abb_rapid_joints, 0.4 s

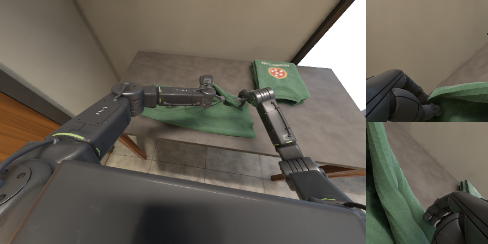R joints 30 30 -28 88 21 -64 26, 617 -240 39, 9 1 -100, 100 0 9, 45, tips 12 10 104, 18 68 105, 4 68 105, -11 69 102, -23 71 92. L joints 68 9 -95 77 -3 -68 96, 652 -42 106, 55 0 -84, -84 0 -55, 0, tips 20 -37 105, 16 -47 107, 4 -38 104, -10 -38 102, -23 -40 92. Torso joints 753. Base. Camera 121 10 586, 50 8 -86, 16 -99 0
T_ROB_R: MoveAbsJ [29.7,29.6,-27.6,88.0,21.5,-63.5,25.8], vmax, fine, tool0;
T_ROB_R: g_MoveTo 44.9;
T_ROB_R: Set_thumb [12.5,10.4,104.3];
T_ROB_R: Set_index [17.9,67.6,105.0];
T_ROB_R: Set_middle [3.7,68.4,105.2];
T_ROB_R: Set_ring [-10.6,69.0,102.4];
T_ROB_R: Set_little [-23.5,70.6,91.8];
T_ROB_L: MoveAbsJ [67.9,9.1,-94.8,77.2,-3.4,-68.1,96.1], vmax, fine, tool0;
T_ROB_L: g_MoveTo 0.0;
T_ROB_L: Set_thumb [20.3,-36.9,104.5];
T_ROB_L: Set_index [15.9,-46.9,106.6];
T_ROB_L: Set_middle [3.9,-38.4,103.6];
T_ROB_L: Set_ring [-10.5,-38.4,102.3];
T_ROB_L: Set_little [-23.0,-39.6,91.8];
Set_torso [752.6];
Set_base [0.0,0.0,0.0];

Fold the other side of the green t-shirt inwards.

T_ROB_R: MoveAbsJ [29.0,29.1,-27.9,86.4,20.8,-61.5,25.7], vmax, fine, tool0;
T_ROB_R: Set_thumb [12.6,10.2,104.3];
T_ROB_R: Set_index [17.9,66.9,105.0];
T_ROB_R: Set_middle [3.7,68.6,105.1];
T_ROB_R: Set_ring [-10.7,69.2,102.4];
T_ROB_L: Set_thumb [14.9,-55.4,96.2];
T_ROB_L: Set_index [16.4,-32.7,101.4];
T_ROB_L: Set_middle [3.3,-37.6,102.5];
T_ROB_L: Set_ring [-10.4,-38.9,102.2];
T_ROB_L: Set_little [-22.8,-39.8,91.7];
Set_base [-0.1,-0.1,0.0];
